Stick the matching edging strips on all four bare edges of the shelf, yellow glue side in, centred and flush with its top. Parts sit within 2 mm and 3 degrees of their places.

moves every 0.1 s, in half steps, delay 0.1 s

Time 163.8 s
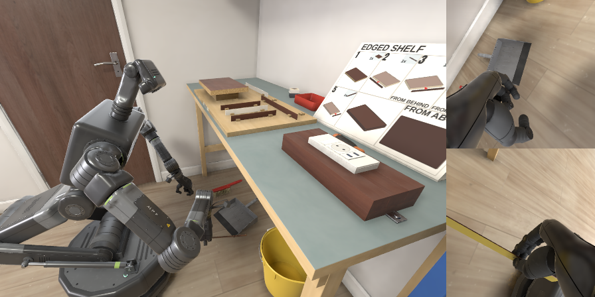C529 R479705399493597524494523403000t513539624i523550625m505551625r490543556l478542551e468633339 L434719487474596505404473508017t517476607i517431608m506457574r490460566l479461560e377626541

R486468472469572498500e538466525
R484472473474574501500e535462513
R483476475483578506500e526462499
R480476480489580506500e510476482
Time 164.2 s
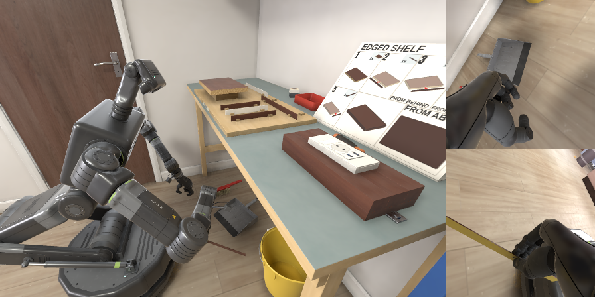C529 R477700393501600507448507415000t513539624i523550625m505551625r490543556l478542551e475627342 L434719487474596505404473508017t517476607i517431608m506457574r490460566l479461560e377626541

R478478482493580507500 L498496498
R476480482495580507500t503518493m500491495
R476478484497580507500
R475478487497580505500
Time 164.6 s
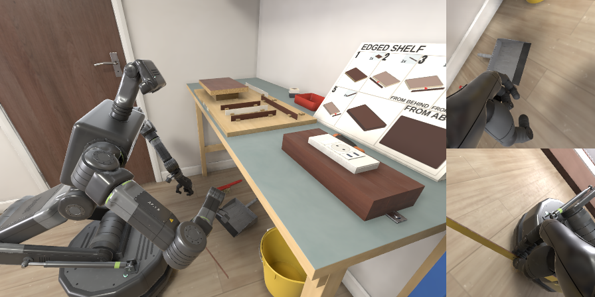C529 R473696389500600503412501453000t513539624i523550625m507551625r490543556l478542551e472626334 L434719487474596505404473508017t517476607i517431608m506457574r490460566l479461560e377626541

R477478488499580504500 L500498500
R478478490499580504500
R478476492500582502500
R478476492500582502500
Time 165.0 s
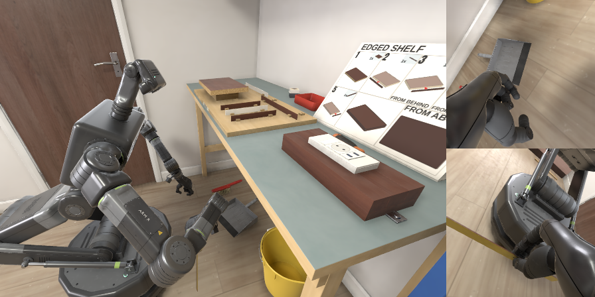C529 R468692387499600502400498506000t514539624i523550625m507551625r490543556l478542551e465625321 L434719487474596505404473508017t517476607i517431608m506457574r490460566l479461560e377626541

R478478494500580500500
R478478494500580500500
R479478496500580500500
R481478496502576500500
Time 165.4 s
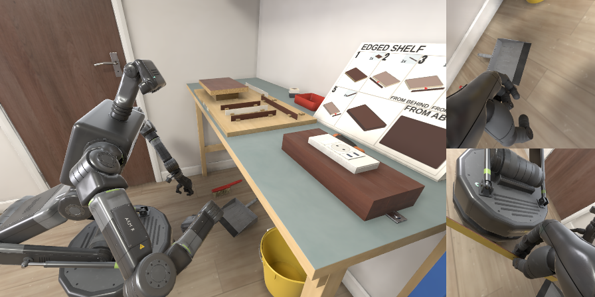C529 R463688386500600502417499556000t514539624i523550625m507551625r490543556l478542551e455622308 L434719487474596505404473508017t517476607i517431608m506457574r490460566l479461560e377626541

R487484497502550500500
hold
hold
hold
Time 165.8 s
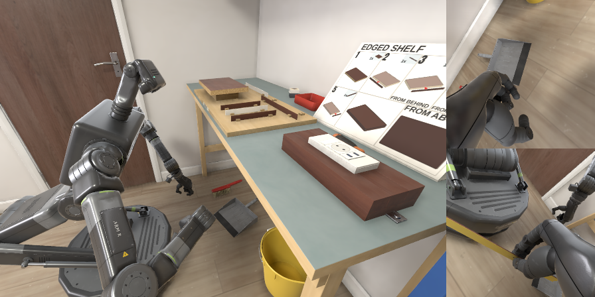C529 R462686385500600503432498573000t514539624i523550625m507551625r490543556l478542551e450619303 L434719487474596505404473508017t517476607i517431608m506457574r490460566l479461560e377626541

R500498500500500500500
hold
R500492500 L502490500
R500482500e491492504 L504480499e495488495
R502470500500500498500e485480507 L504470499500500498500e487478488
R500460500e482466510 L502460500e480468484
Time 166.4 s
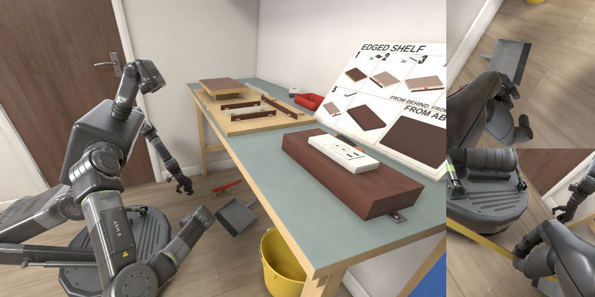C529 R462684385500600503432498573000t514539624i523550625m507551625r490543556l478542551e448617303 L435717487474596505404473508017t517476607i517431608m506457574r490460566l479461560e376624540

R498456500500500498500t504518493i498491496m498490495e484456511 L500456500e480464482
R500446500e484450511 L502448500e482456483
R502438500e484444509 L502440500502500498500e483452485
R500442500e484446509 L500442500e483452485
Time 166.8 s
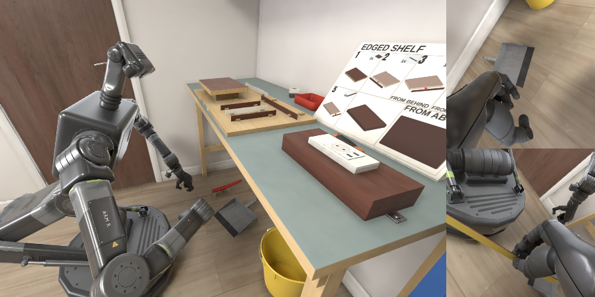C529 R462674386502600503432499573000t514538624i523550625m505550625r490543556l478542551e445608305 L435707487475597505404474508017t517476607i517431608m506457574r490460566l479461560e372615537

R500446500e486446511 L498446500e485452485
R498450500e486446511 L500450500e487454484
R500452500e486446511 L500450500e489454486
R498456500e486448511 L500454500e491456486
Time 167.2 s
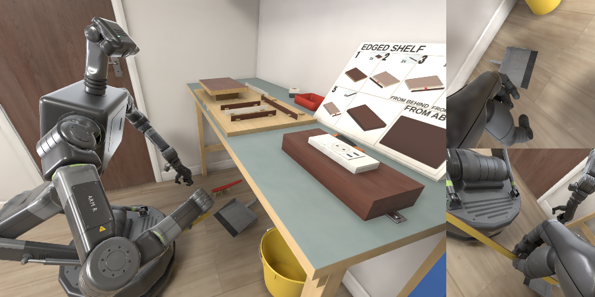C529 R463664385502600503432499573000t514538624i523550625m504550625r490543556l478542551e442597307 L435697487475597505403475508017t517476607i517431608m506457574r490460566l479461560e369606534

R498452500e486448511 L500452500e491454486
R500450498e486446509 L498452500e491454487
R500452500e488448511 L498452498e491454487
R500456500e488448511 L498456500e491456487
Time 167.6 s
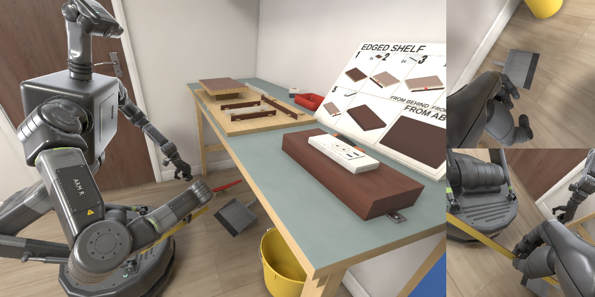C529 R463655385502600503432499573000t514538624i523550625m504550625r490543556l478542551e440587309 L435688487476597505403475508017t517476607i517431608m506457574r490460566l479461560e368597532

R498454500e488450511 L498454498e491456487
R498452500e487448509 L500452500e491456487
R498454500e487450509 L498454498e491456487
R498454498e489448508 L498454500e491456487
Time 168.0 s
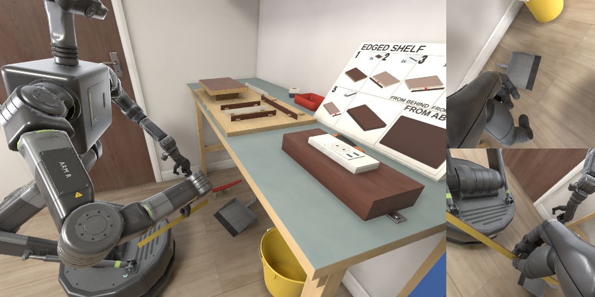C529 R463647386502600503432499573000t514538624i523550625m504550625r490543556l478542551e438577311 L435680487475597505404475508017t517476607i517431608m506457574r490460566l479461560e366589529

R498454498e489448508 L498454500e493456487
R498454498e489450508 L498452500498500502500e494456489
R498452500e490452510 L498452498e494456489
R498452500e492450510 L498452500e494456489
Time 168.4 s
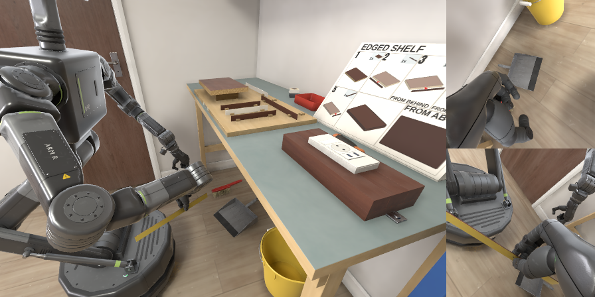C529 R462639385502600503432499573000t514538624i523550625m504550625r490543556l478542551e436570313 L435672487475597505404475508017t517476607i517431608m506457574r490460566l479461560e365582528

R498454500e492450510 L498454498e494456489
R498454498e492450510 L498454500e494456489
R500454498e492450510 L498454498e494456489
R500452500e494450509 L498452500e492456489
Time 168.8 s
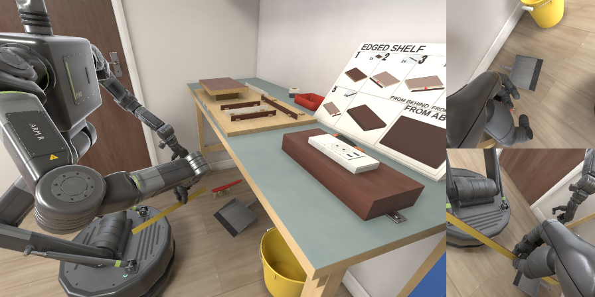C529 R462629385502600503432499573000t514538624i523550625m504550625r490543556l478542551e434558315 L435662487474597505404474508017t517476607i517431608m506457574r490460566l479461560e363571525

R498454500500500502500e494452509 L498454498e494458489
R498454500e494452509 L498454498e494458489
R498460498e494454509 L498458498e493460487
R498464500e494454509 L498462500500500502500e495462485
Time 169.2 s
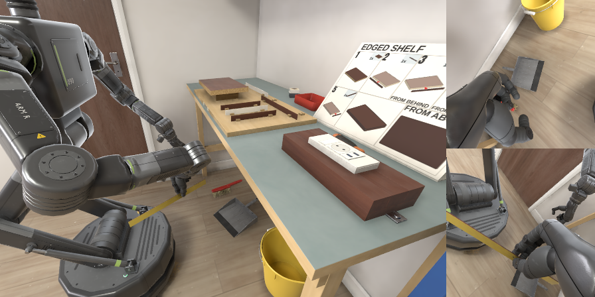C529 R462620385501600503432498573000t514538624i523550625m504550625r490543556l478542551e433548316 L434653487474597505404474508017t517476607i517431608m506457574r490460566l479461560e362563523

R498472500e496462511 L498472500e495468485
R500480500t503518493e497474507 L498480500e496480489
R500490498 Le494492493
hold
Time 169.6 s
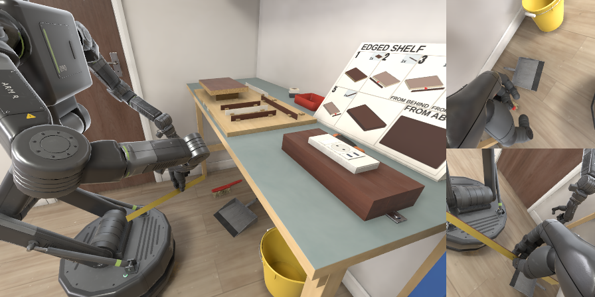C529 R462616385501600503432498573000t514538624i523550625m504550625r490543556l478542551e432543318 L434649487473596505404473508017t517476607i517431608m506457574r490460566l479461560e361559521

hold
hold
R491454498 L512470489505532495500
R481412496 L522446479513564491500
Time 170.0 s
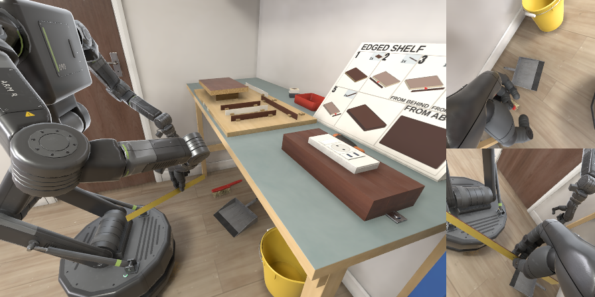C529 R461614385500600503432498573000t513538624i523550625m504550625r490543556l478542551e432542317 L434647487474596507405474514017t517476607i517431608m506457574r490460566l479461560e361558521

R475386497500500500500 L525430474516582489500
R473386499 L516432476516584491500
R476386501 L510434478516586491500
R480386502 L504438481516586489500
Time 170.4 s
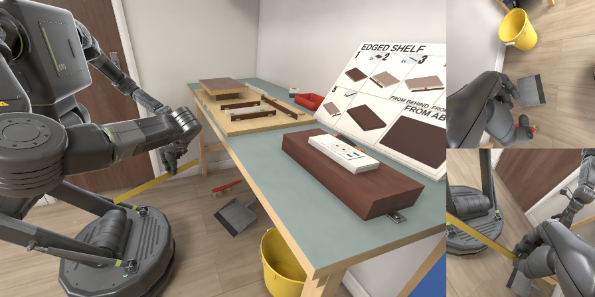C529 R457595385501600503432499573000t513538624i523550625m504550625r490543556l478542551e431536310 L438636484489596526420476555017t517476607i517431608m506457574r490460566l479461560e367552527

R484384503 L498440482516584489500
R491380506 L491440486516584489500
R498376509 L483440485516586489500
R505376513 L477442488516586489500
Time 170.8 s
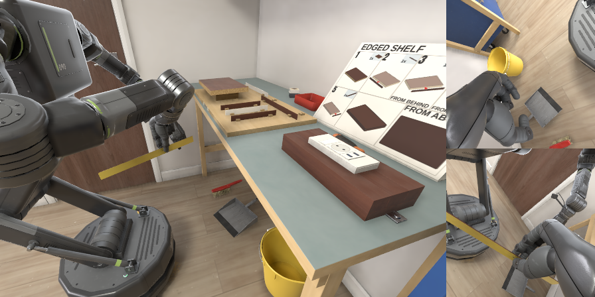C529 R454569386501600503432499573000t513538624i523550625m504550625r490543556l478542551e434526306 L437623481518591536466471589017t517476607i517431608m506457574r490460566l479461560e372541535

R507374515 L472444485514586489500
R508376517 L472442485514586489500
R513382524 L482440481513582485500
R519392533 L498434480510578482500
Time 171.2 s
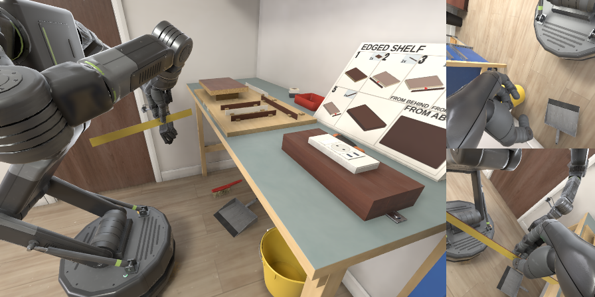C529 R456546389501600503432498573000t513538624i523550625m504550625r490543556l478542551e440518310 L434612479545585527516463592017t517476607i517431608m506457574r490460566l479461560e374532540

R530406545 L521426475509574476500
R540420555 L541414471510570469500
R551436567 L559406461509564465500
R556450576 L570398455508562462500
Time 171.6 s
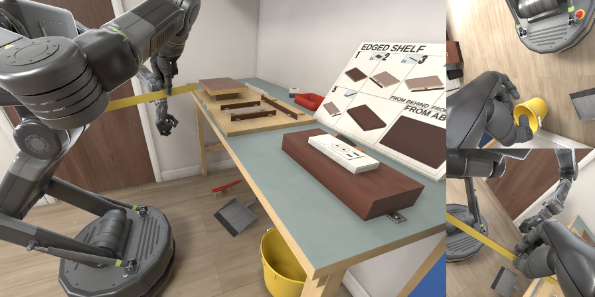C529 R463530400500600503432498573000t513538624i523550625m504550625r490543556l478542551e450511322 L442597473568573506547451573017t517476607i517431608m506457574r490460566l479461560e378526542

R557466580502500502500 L574392452510560459500
R557478578502502502500 L568388451514560456500
R554492575503502504500 L559386449515562456500
R552502573505504503500 L548384447517564456500
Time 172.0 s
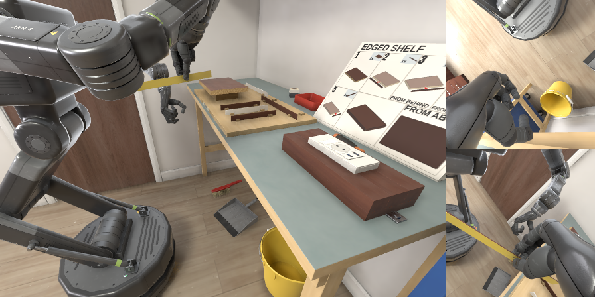C529 R474525415498600504433496574000t513538624i523550625m504550625r490543556l478542551e457507340 L457575463583553480555431547017t517476607i517431608m506457574r490460566l479461560e387522541

R552510573507504503500 L542378444519566453500
R553512571507504503500 L535376442521566453500
R553514569507502503500 L525374442523566452500e547452490
R552514563505502503500 L515374444524566450500
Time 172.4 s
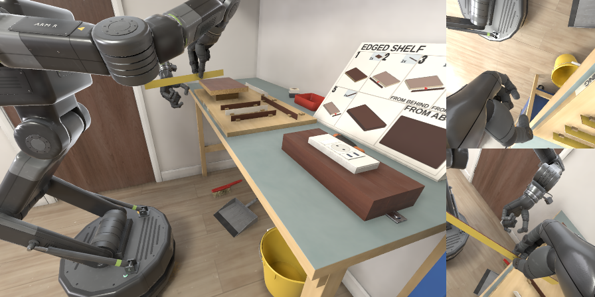C529 R483527428495600507434492575000t513538624i523550625m504550625r490543556l478542551e460505352 L464554453581534453547413517017t517476607i517431608m506457574r490460566l479461560e394517539

R533510540 L501380445526566450500
R513504516502502498500 L493390446527562454500
Rt502518493m501490494 L492426461518542468500
L496466480
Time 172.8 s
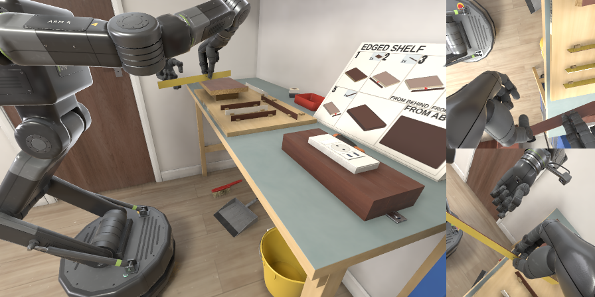C529 R489529435494599508435490575000t514538624i523550625m505550625r490543556l478542551e460503363 L465529441562522425516402485017t517476607i517431608m506457574r490460566l479461560e403506537

hold
Rm498492495 L500498500500500500500
hold
hold
